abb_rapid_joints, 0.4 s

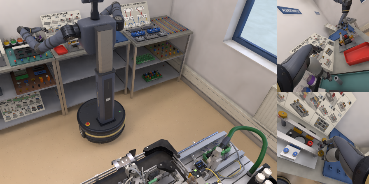R joints 98 27 -121 125 -138 77 -63, 454 -79 88, 1 0 -100, 100 -10 0, 2, tips 2 35 125, 28 59 125, 6 45 69, -10 42 62, -22 41 56. L joints 39 39 -6 63 101 -92 -76, 582 329 143, 15 -48 -86, -25 83 -50, 96, tips 15 12 123, 21 -106 124, 4 -106 125, -13 -107 122, -28 -104 102. Torso joints 732. Base. Camera -1597 701 1247, 61 -45 -65, -53 -84 8
T_ROB_R: MoveAbsJ [97.6,27.3,-120.7,125.3,-137.8,77.4,-63.0], vmax, fine, tool0;
T_ROB_R: g_MoveTo 1.7;
T_ROB_R: Set_thumb [1.7,35.3,124.9];
T_ROB_R: Set_index [27.9,59.4,125.4];
T_ROB_R: Set_middle [6.5,44.7,69.0];
T_ROB_R: Set_ring [-9.8,42.2,61.8];
T_ROB_R: Set_little [-21.7,41.5,55.9];
T_ROB_L: MoveAbsJ [38.5,39.1,-5.5,62.7,101.5,-91.7,-76.3], vmax, fine, tool0;
T_ROB_L: g_MoveTo 96.0;
T_ROB_L: Set_thumb [15.0,12.0,123.1];
T_ROB_L: Set_index [21.1,-105.7,124.2];
T_ROB_L: Set_middle [4.0,-106.2,125.3];
T_ROB_L: Set_ring [-12.5,-106.9,121.5];
T_ROB_L: Set_little [-28.1,-104.4,102.2];
Set_torso [732.5];
Set_base [0.0,0.0,0.0];

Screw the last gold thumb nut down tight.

T_ROB_R: MoveAbsJ [97.6,27.4,-120.8,125.3,-137.7,77.5,-63.0], vmax, fine, tool0;
T_ROB_R: g_MoveTo 0.0;
T_ROB_R: Set_thumb [14.9,39.5,123.4];
T_ROB_R: Set_index [20.4,54.8,122.8];
T_ROB_R: Set_middle [6.5,44.7,68.2];
T_ROB_R: Set_ring [-9.8,42.2,61.9];
T_ROB_R: Set_little [-21.6,41.5,55.9];
